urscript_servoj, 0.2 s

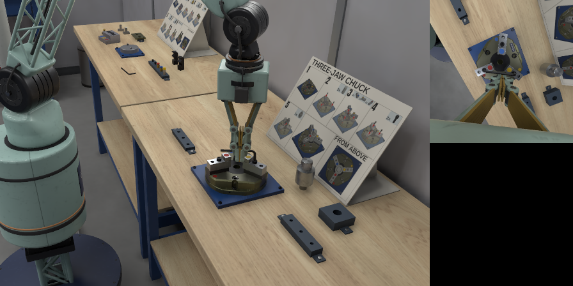R joints 45 25 111 1 44 75, 516 -477 125, 2 0 -100, 86 -51 2, 0. Torso joints 28. Base. Camera 53 -1352 717, 35 79 -50, 92 -39 3
servoj([0.7809, 0.4349, 1.9302, 0.0172, 0.7615, 1.3115])
rq_move(255)
set_torso([0.028])
set_base([0.000, 0.000, 0.0000])

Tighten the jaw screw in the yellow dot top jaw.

servoj([0.7034, 0.4414, 1.9180, 0.0044, 0.7825, 1.3970])
set_base([0.000, 0.000, -0.0001])
